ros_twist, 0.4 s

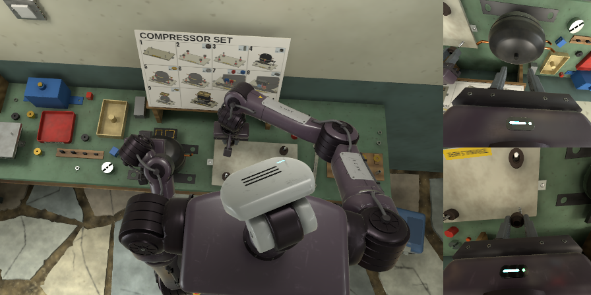R 430 72 84, 1 0 -100, 0 100 0, 27. L 360 312 211, 41 0 -91, 0 100 0, 44. Base. Camera -20 76 1339, 32 2 -95, 6 -100 0

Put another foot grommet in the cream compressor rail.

right_twist: {linear: {x: -0.002, y: 0.019, z: 0.000}, angular: {x: 0.01, y: 0.03, z: 0.00}}
right_gripper: {position: 0.024}
left_twist: {linear: {x: -0.001, y: -0.001, z: 0.000}, angular: {x: 0.00, y: 0.00, z: 0.00}}
left_gripper: {position: 0.044}
cmd_vel: {linear: {x: 0.000, y: 0.000}, angular: {z: 0.000}}
